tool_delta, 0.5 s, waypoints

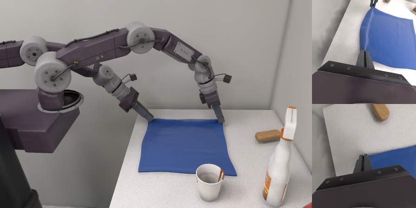R 238 580 874, 37 93 -3, -10 0 -99, 5. L -57 579 905, 66 74 -7, -11 0 -99, 4. Camera 1529, -3 49 87, 100 5 0

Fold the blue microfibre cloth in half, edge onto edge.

R522457431511501502499 L550458451519501507496
